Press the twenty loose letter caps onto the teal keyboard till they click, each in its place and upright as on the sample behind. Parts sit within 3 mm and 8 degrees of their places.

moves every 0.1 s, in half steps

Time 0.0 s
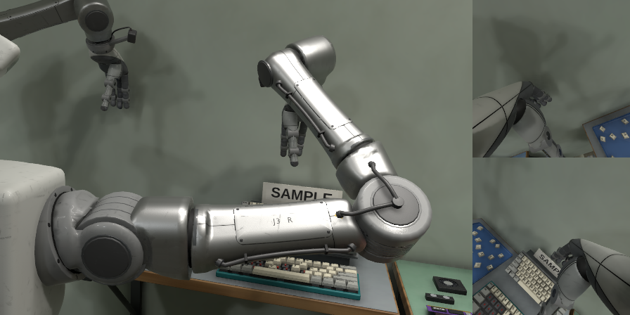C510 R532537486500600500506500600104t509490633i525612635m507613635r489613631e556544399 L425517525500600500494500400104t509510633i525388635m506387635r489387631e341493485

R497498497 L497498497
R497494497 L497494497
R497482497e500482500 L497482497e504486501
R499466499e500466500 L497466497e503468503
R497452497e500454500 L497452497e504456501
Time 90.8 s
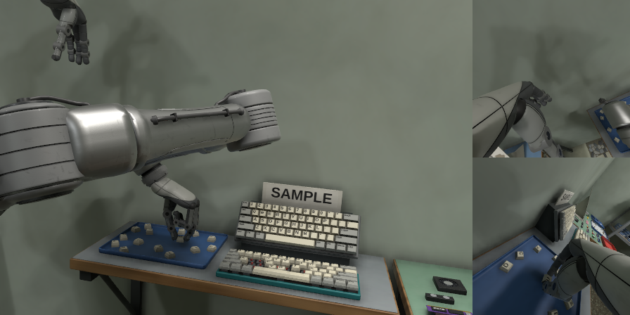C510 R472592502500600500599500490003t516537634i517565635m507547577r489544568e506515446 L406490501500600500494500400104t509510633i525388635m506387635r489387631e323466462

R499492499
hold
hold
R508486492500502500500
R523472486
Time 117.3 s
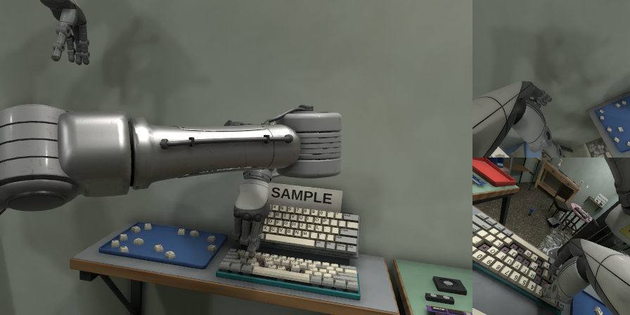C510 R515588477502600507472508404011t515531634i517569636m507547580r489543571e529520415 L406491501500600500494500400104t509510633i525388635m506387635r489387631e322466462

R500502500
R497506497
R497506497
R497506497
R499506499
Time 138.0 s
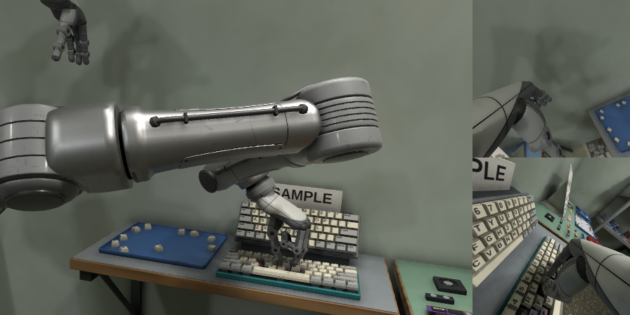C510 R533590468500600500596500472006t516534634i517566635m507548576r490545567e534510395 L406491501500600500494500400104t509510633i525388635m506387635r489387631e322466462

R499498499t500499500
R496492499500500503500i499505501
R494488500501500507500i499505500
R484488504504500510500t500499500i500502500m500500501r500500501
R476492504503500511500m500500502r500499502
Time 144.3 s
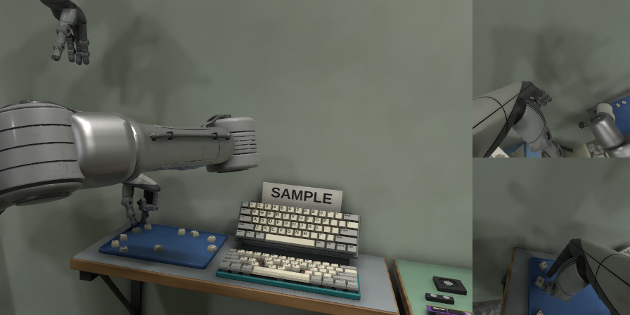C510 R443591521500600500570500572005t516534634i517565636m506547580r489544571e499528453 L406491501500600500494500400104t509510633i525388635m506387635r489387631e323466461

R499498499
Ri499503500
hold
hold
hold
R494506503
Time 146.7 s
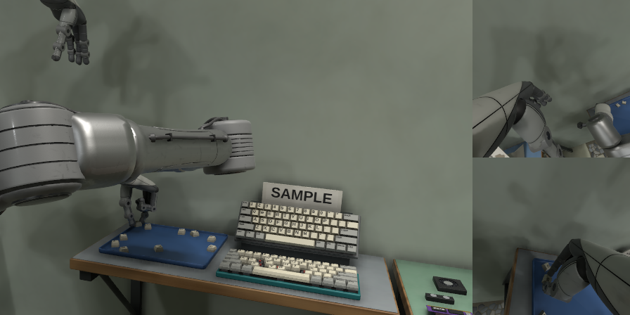C510 R441591522500600500569500572004t516536634i517565635m507547576r489544568e497529454 L406491501500600500494500400104t509510633i525388635m506387635r489387631e323466461

hold
Ri500499500
R500496497i500498500
R508486492500502500500t500502499
R518476484500506500500t500503499i500497499
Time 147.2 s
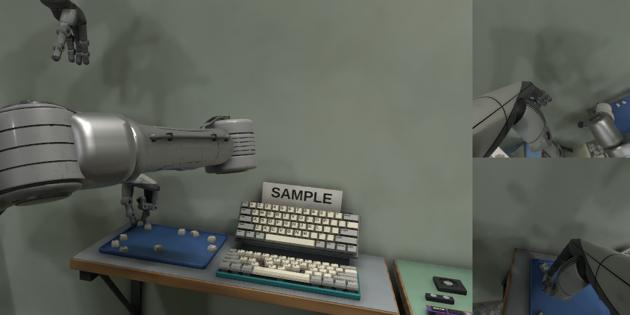C510 R443590521500600500570500571004t516536634i517565635m507547576r489544568e498529453 L406491501500600500494500400104t509510633i525388635m506387635r489387631e323466461

R537474475500510500500t500503499
R554476463500512500500e538476470
R572478453500518500500t500503500
R586480445500522500500t500503500
R598486439499528499500
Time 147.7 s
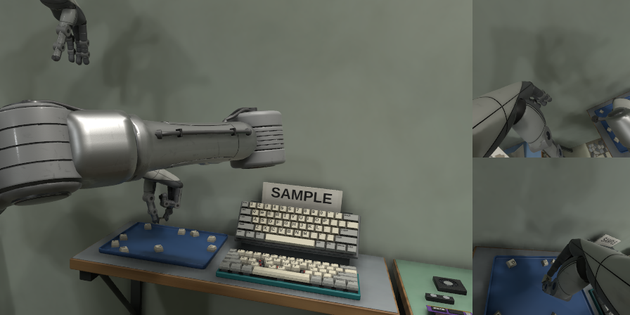C510 R461584510500600501580500560003t516536635i517564635m507547576r489544568e510523443 L406491501500600500494500400104t509510633i525388635m506387635r489387631e323465461

R605488435499534499500
R608490432497542500500e554478432
R610494429497548500500e548476432
R610498429499552499500e538480436
R608502429499556499500
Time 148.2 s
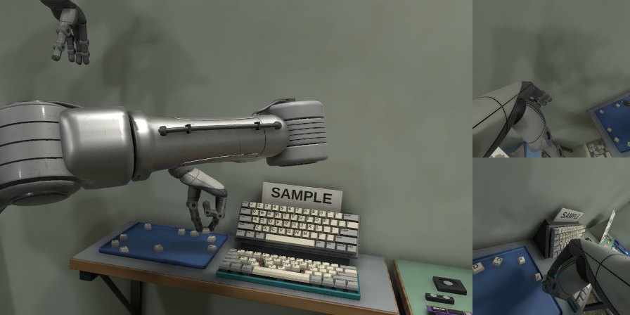C510 R490583492499600501597500522003t516536635i517564635m507547576r489544568e524518424 L406491501500600500494500400104t509510633i525388635m506387635r489387631e322465462

R600504436497558500500
R592504442499556499500
R579510449499550499500
R567514456497542497500
R547516470499530499500
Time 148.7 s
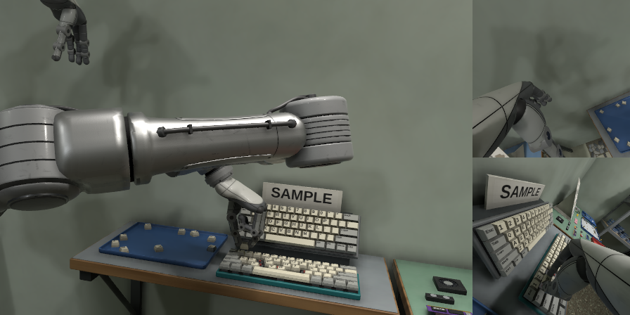C510 R512586479500600500598500478003t516536635i517564635m507547576r489544568e530515411 L406491501500600500494500400104t509510633i525388635m506387635r489387631e322466461

R528518480499520499500
R513510490
R503502494
hold
hold
R497500500
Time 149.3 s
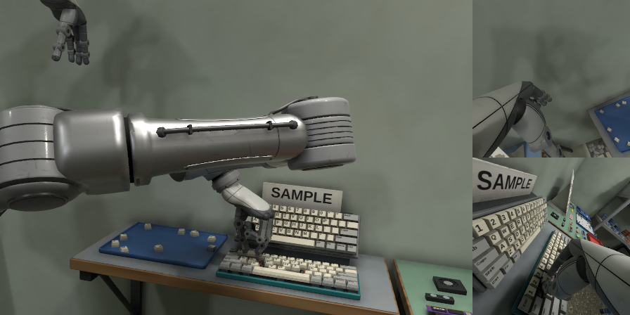C510 R515588477500600500596500472003t516536635i517564635m507547576r489544568e531516409 L406491501500600500494500400104t509510633i525388635m506387635r489387631e322466461

R496504501
R497504500
R497502497t499502499i500499500
R497500497t500501500
Rt500499500i500500499
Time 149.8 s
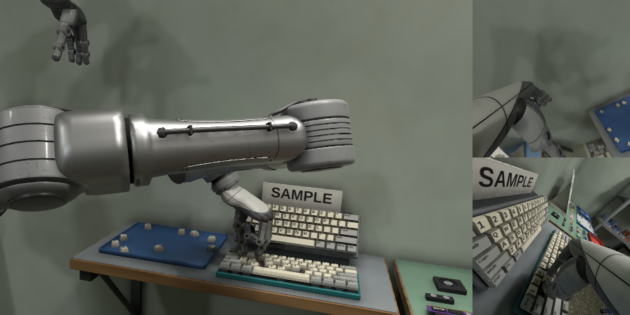C510 R514590478500600500596500472003t516536634i517565635m507547576r489544568e531517410 L406491501500600500494500400104t509510633i525388635m506387635r489387631e322466461

Ri500501500
Rt500499500
Rt500499500i500502500
Rt500498500i500503500
Rt499497500i499502500m500500502r500500502
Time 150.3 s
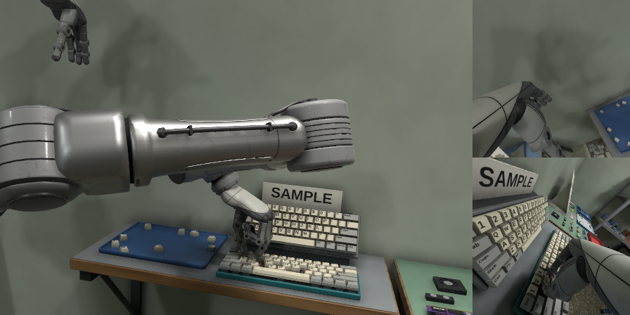C510 R514590478500600500596500472006t516534635i517566635m507547576r489544568e531517410 L406491501500600500494500400104t509510633i525388635m506387635r489387631e322466461

Rt500498500
R496490499500500503500i500502500m500500502r500500503
R492486500503500506500i500502500m500500502
R483486503504502510500m500500502
R476492504503502511500
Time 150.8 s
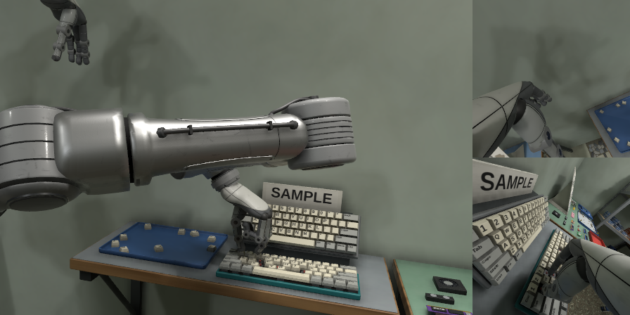C510 R513588478496600501596504472009t516532635i517569635m507547579r489544571e531516409 L406491501500600500494500400104t509510633i525388635m506387635r489387631e322466461

R480498503503500508500
R490502501
R499504499
R499504499
R497504497
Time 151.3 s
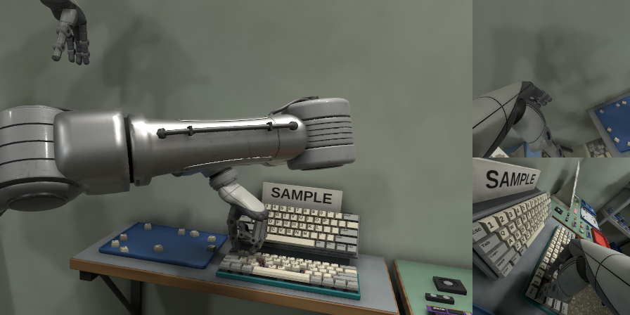C510 R510589479492600503596508472010t516532635i517569635m507547580r489544571e531516409 L406491501500600500494500400104t509510633i525388635m506387635r489387631e322466461

R497506497e496502510
Re496496510
hold
Ri499501501
hold
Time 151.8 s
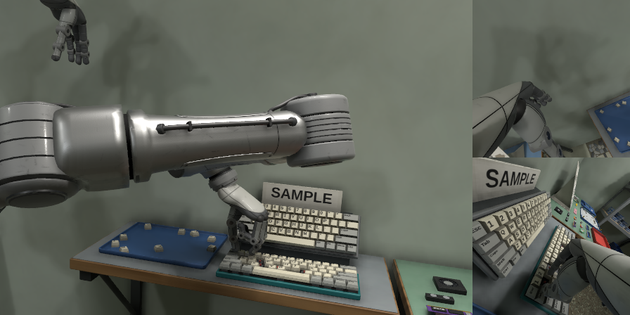C510 R510589479493600503596508472009t516532635i517569635m507547580r489544571e531515410 L406491501500600500494500400104t509510633i525388635m506387635r489387631e322465462

R497502497499500499500
R496494499496500493500
R493486499496498487500t501503499i500499500
R492480500497492489500t501506500i501494500
R487482499500482494500
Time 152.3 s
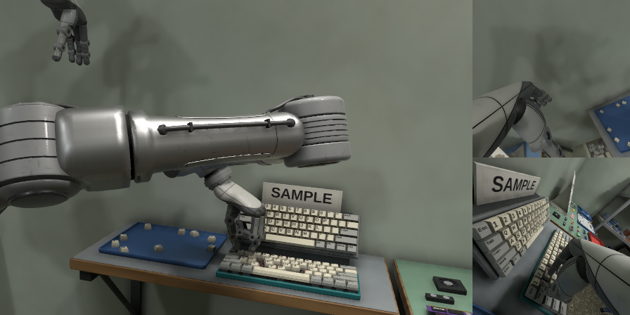C510 R510587479500600500597500474006t516535634i517567636m507547580r489544571e530515412 L406491502500600500494500400104t509510633i525388635m506387635r489387631e322465462

R480486500500466500500t501504500i501494500
R475490503500450500500t501505500i501494500
R470494507500438500500i501494500
R466498508500430500500t500504500i500494500
R463502514501422501500t501505500i500495499
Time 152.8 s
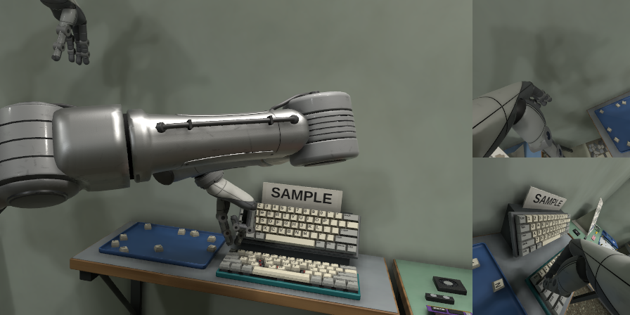C510 R503585481500600499598500521000t517542635i518558636m507547580r489544571e531514407 L406491501500600500494500400104t509510633i525388635m506387635r489387631e322465462

R462504518501420501500t500502499
R463506523501422501500t501503499i501496499m500500498r500500498
R467508527501424501500i501496499m500500497
R475510534503432500500r500500497
R480512540504442501500m500500498e501500493
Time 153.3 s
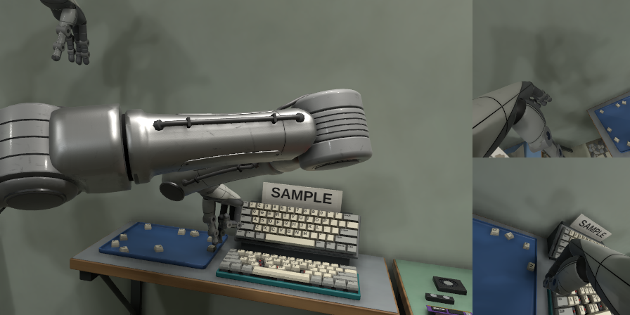C510 R495588488501600499562500579000t517543634i518556636m507547577r489544569e533514401 L406491501500600500494500400104t509510633i525388635m506387635r489387631e322465462

R489512548503458503500
R497510551501472501500
R500506534
R500500511
hold
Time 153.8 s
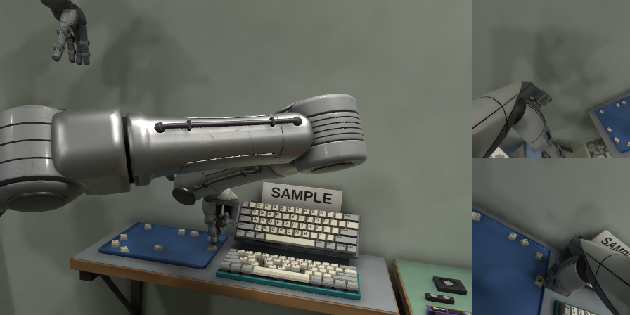C510 R494591497500600499543501590000t517543634i518556636m507547576r489544568e533515403 L406491502500600500494500400104t509510633i525388635m506387635r489387631e322466462

hold
hold
hold
R492506506500498500500
R486512508
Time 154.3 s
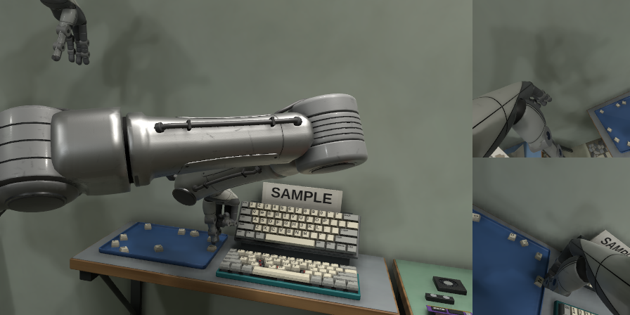C510 R493591498500600500543500591000t517543634i518556636m507547576r489544568e533516404 L406491501500600500494500400104t509510633i525388635m506387635r489387631e322466461

R487514504
R492512500
R494508497
R494502494
R490502493
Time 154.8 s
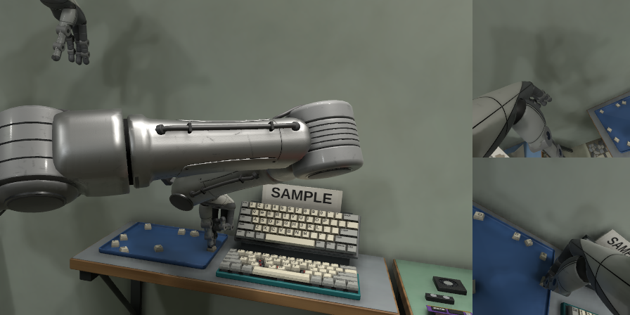C510 R492594499500600500542500591000t517543634i518556636m507547576r489544568e532518406 L406491501500600500494500400104t509510633i525388635m506387635r489387631e322466461

R489502492t500503499
R489502492
R489500492
R492494494
R497488497
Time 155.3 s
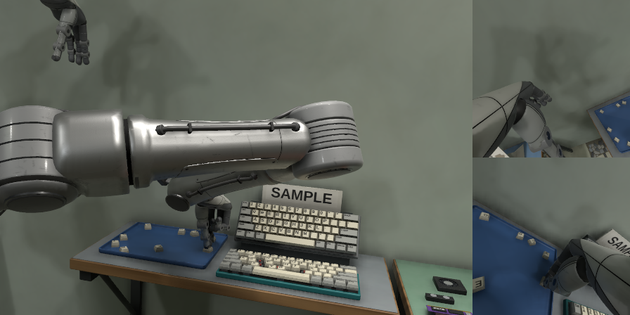C510 R490594497500600500542500591000t517543634i518556636m507547576r489544568e532518406 L406491501500600500494500400104t509510633i525388635m506387635r489387631e322466462

R503482494t500499500i499500500m500500501
R506482492t499493500i499508500m500500503r500500502
R504488493t498490500i498513500m500500504r500500503
R501494496t499491500r500500503
hold
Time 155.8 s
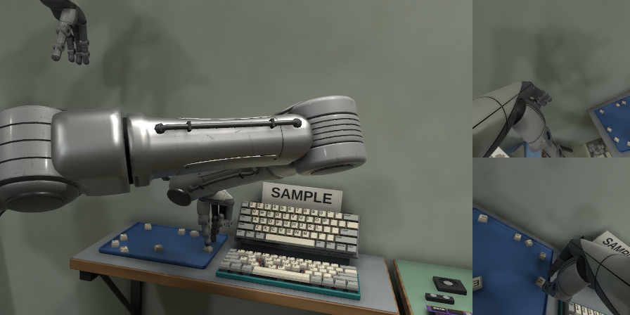C510 R491591496500600500542500591007t516534634i516567636m507547580r489544571e533516404 L406491501500600500494500400104t509510633i525388635m506387635r489387631e322466461

hold
hold
hold
R492506500500506500500
R489514503500510500500
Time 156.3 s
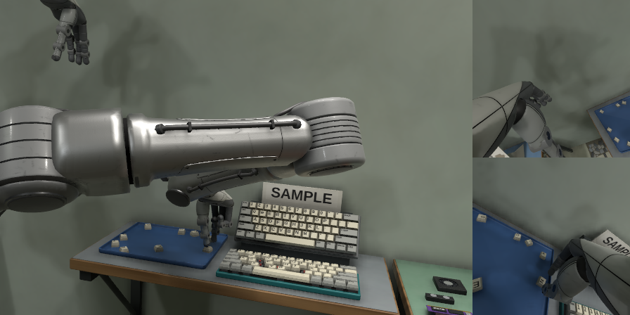C510 R490592497500600500545500589010t516532634i516569636m507547580r489544571e532517405 L406491501500600500494500400104t509510633i525388635m506387635r489387631e322466461

R490520501
R494518500
R496514499
R497508497
hold
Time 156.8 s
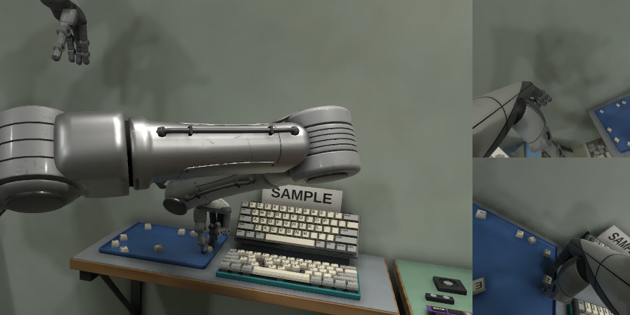C510 R489596497500600500546500589010t516532634i516569636m507547580r489544571e532520407 L406491501500600500494500400104t509510633i525388635m506387635r489387631e322466461

hold
R499500499t500502500i500497500
hold
Rt501504499i501495499m500500498r500500499
Rt500504499i501495498m500500497r500500498
Rm500500497r500500497
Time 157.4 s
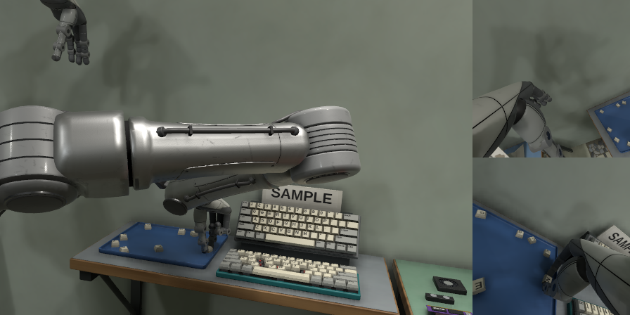C510 R489596497500600500546500589004t516535634i517565635m507547578r489544570e532520407 L406491501500600500494500400104t509510633i525388635m506387635r489387631e322466461

Ri500498500
hold
Rm500500499
R499498499
R499492499t500503500
R499486499
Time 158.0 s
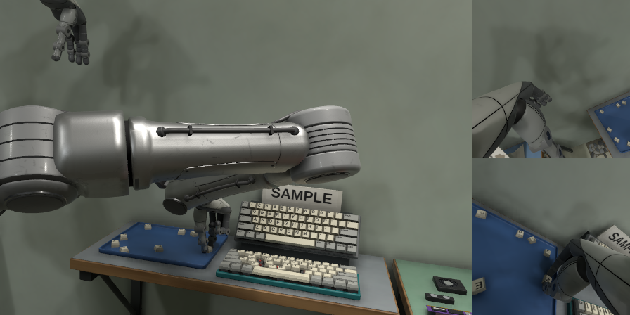C510 R489596497500600500546500589004t516536634i517564636m507547576r489544568e532520407 L406491501500600500494500400104t509510633i525388635m506387635r489387631e322466462

R499476499
R497470497t500503499i500497499
R497478497
hold
hold
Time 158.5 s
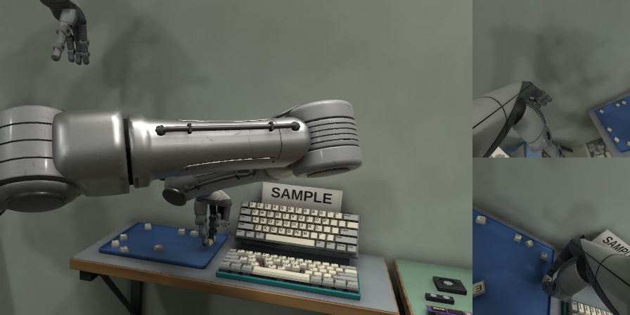C510 R489591497500600500546500589003t516536634i517564635m507547576r489544568e532517406 L406491501500600500494500400104t509510633i525388635m506387635r489387631e322466461

hold
R506484489500508500500e500486497
R518472476500520500500
R535468459501534499500
R548472443500546500500
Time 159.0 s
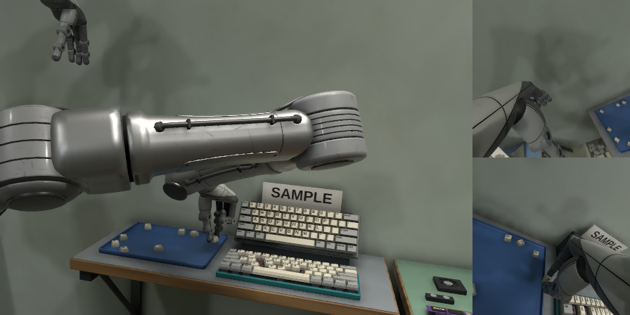C510 R494587492500600500558500582003t516536634i517564635m507547576r489544568e533514403 L406491501500600500494500400104t509510633i525388635m506387635r489387631e322466462

R564478434500560500500
R575482428499568499500
R584486428499574499500
R586492431499578499500
R586498436497576500500
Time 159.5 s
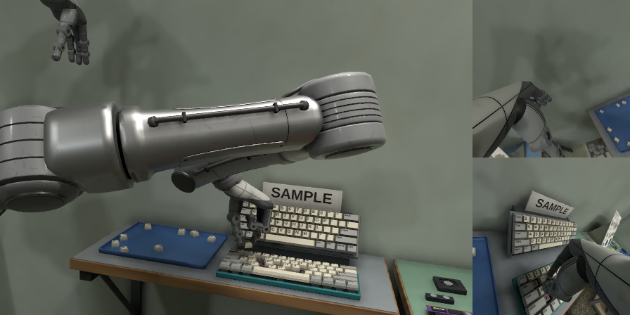C510 R514583475499600501595500532003t516536634i517564635m507547576r489544568e534508392 L406491501500600500494500400104t509510633i525388635m506387635r489387631e322466462

R583502445497572500500
R576506455497566497500
R564512465497556497500
R547518476499540499500e499504513
R530522484499526499500
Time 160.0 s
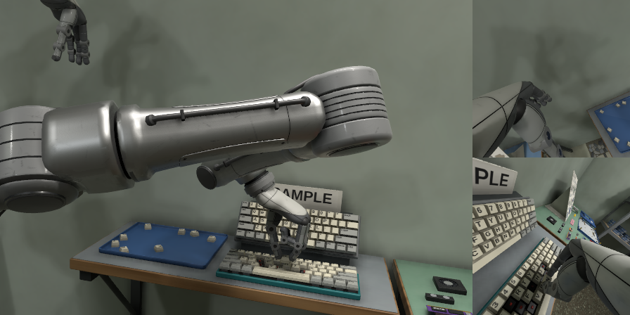C510 R533586464499600500598501479003t516536634i517564635m507547576r489544568e535506389 L406491501500600500494500400104t509510633i525388635m506387635r489387631e322466462

R514514492499514499500
hold
hold
hold
R497500497
R497502497
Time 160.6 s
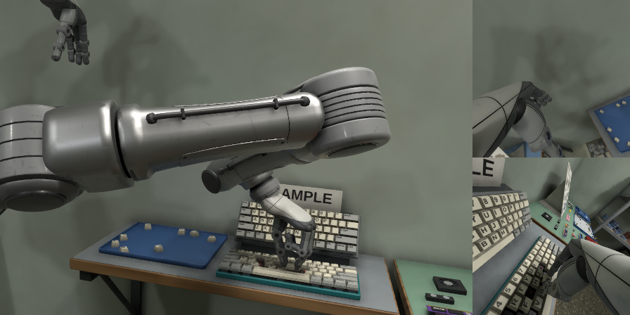C510 R535589463500600500596500473003t516536634i517564635m507547576r489544568e535507390 L406491501500600500494500400104t509510633i525388635m506387635r489387631e322466462

R497502497
R497502497t500502500
Rt500501500i500499500
R499498499t500499500i500501500
hold
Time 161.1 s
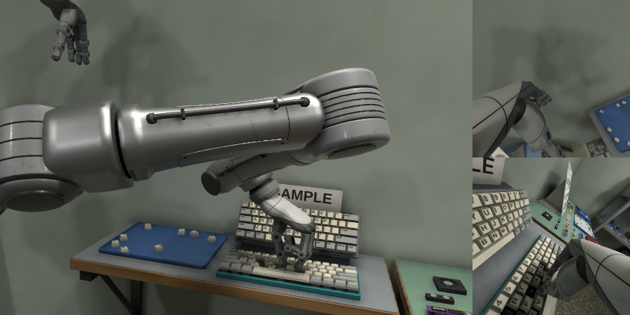C510 R534589463500600500596500473004t516536634i517565636m507547576r489544568e535507390 L406491501500600500494500400104t509510633i525388635m506387635r489387631e322466462

Ri500501500
Rt500498500i500501500
Rt500497500i500502500
hold
Rt499497500
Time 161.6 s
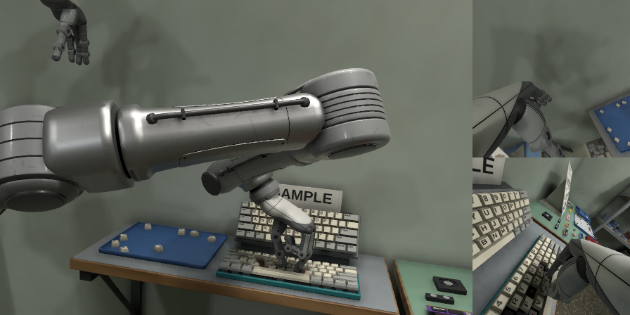C510 R535590463500600500596500473007t516533634i517567635m507547576r489544568e535507390 L406491501500600500494500400104t509510633i525388635m506387635r489387631e322466462

hold
Rt499497500i499501500
R496492499501500501500
R492486500503500506500
R482486501504500510500t500501500i500502500m500500501r500500501
R473492504503500511500m500500502r500500502
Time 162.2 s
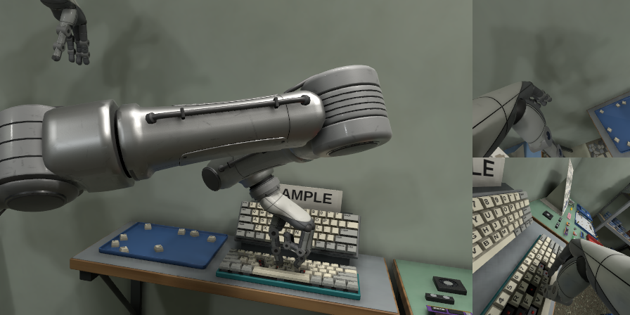C510 R533588463496600501596504473010t515531634i516568635m507547577r489544568e534506389 L406491501500600500494500400104t509510633i525388635m506387635r489387631e322466462

R479498504501500507500m500500502r500500503
R490502501m500500502
R496504499m500500502
R499504499
R500504497
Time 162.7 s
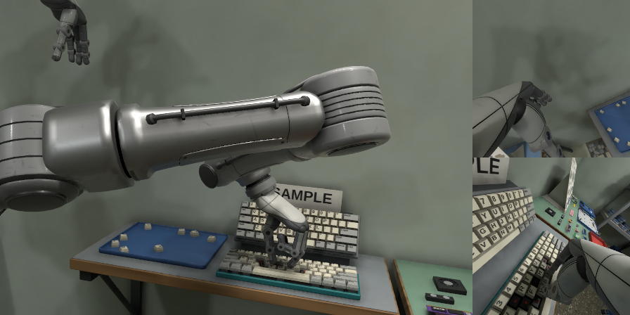C510 R530589464493600502596507473010t516532634i517569635m507547580r489544571e534506390 L406491501500600500494500400104t509510633i525388635m506387635r489387631e322466462

R499506496
R497504497
hold
hold
R496494499499500493500i499501500
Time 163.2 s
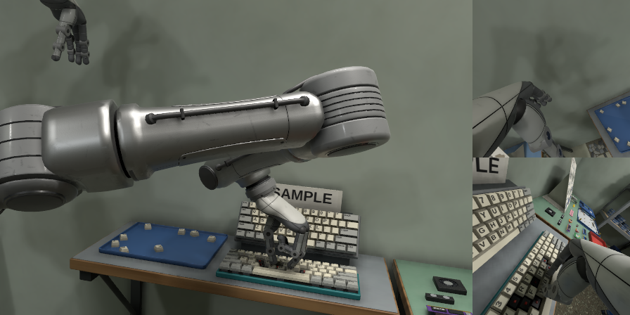C510 R530589464493600502596507473010t516532634i517569635m507547580r489544571e534507390 L406491501500600500494500400104t509510633i525388635m506387635r489387631e322466462

R494484500496500487500i499500500
R489478503497498489500t500503500i500496500
R480480506499494496500
R467484513499488499500t501503500i501495500
R456484518500484500500t501503500i501495500
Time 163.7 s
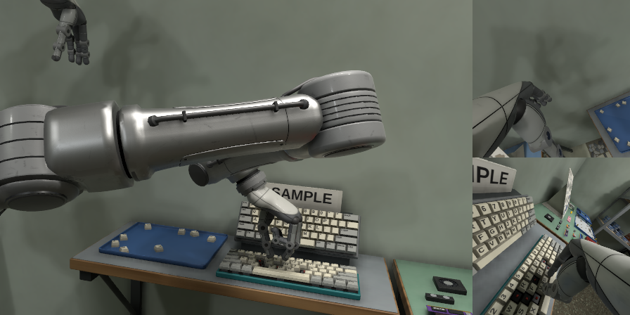C510 R527585466500600500597500477005t516535634i517565635m507547580r489544571e534508393 L406491501500600500494500400104t509510633i525388635m506387635r489387631e322466462

R442486527500480500500i500495500
R431488532500476500500t500503500i500495500
R421492537500470500500t500503501i500495500
R412494540500464500500i501495500e486516557
R405494544500456500500t501504500
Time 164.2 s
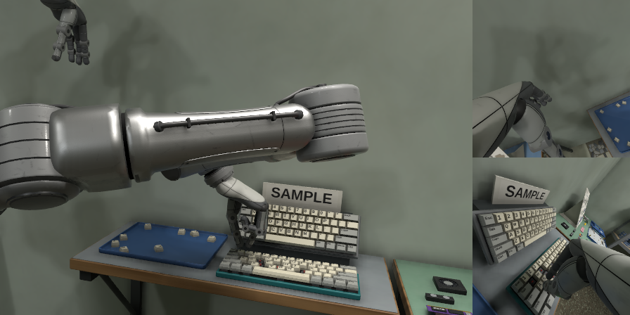C510 R508583475501600500600500502000t517539635i518557636m507547580r489544571e532511404 L406491501500600500494500400104t509510633i525388635m506387635r489387631e322466462

R400496547501450501500t501506500
R395498548501442501500
R392498551501436501500t500502500i500498500
R392500551501430501500t500503499i500495499m500500499r500500499e480518548
R392504551501422501500t500503499m500500498r500500498e482514541
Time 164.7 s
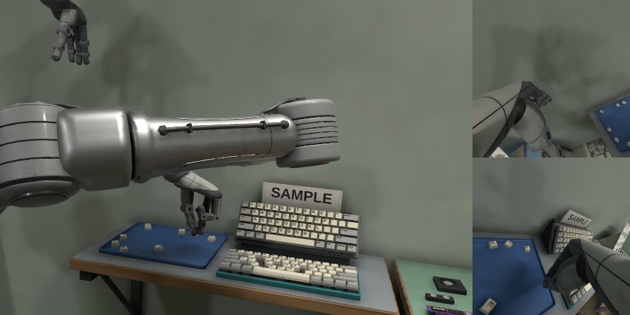C510 R481583489500600499584500554000t517542635i518556636m507547580r489544571e527517419 L406491501500600500494500400104t509510633i525388635m506387635r489387631e322465462

R394504549501416501500m500500497r500500498
R397504547501414501500t501504499r500500498
R402508544501414501500m500500498
R409510542500416503500r500500499e490510521
R419510538501420504500e487508518
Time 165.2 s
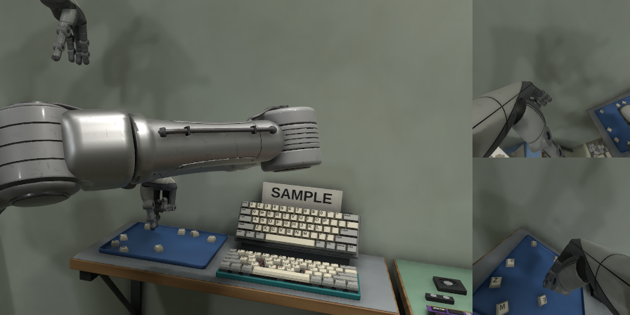C510 R454585501501600499522501597000t517543635i518556636m507548576r489544568e522521428 L406491501500600500494500400104t509510633i525388635m506387635r489387631e322466462

R426510534503426503500e489504520
R441510528503438503500e486508520
R450512524501450504500e486508520
R465516516501464504500
R477516508501478501500
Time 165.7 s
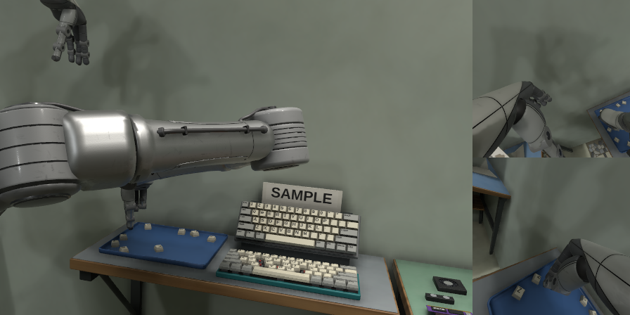C510 R439589509501600500470501595000t517543635i518556636m507548576r489544568e518522433 L406491501500600500494500400104t509510633i525388635m506387635r489387631e323466461

R492508503501490501500
hold
hold
R499498499
R496500499
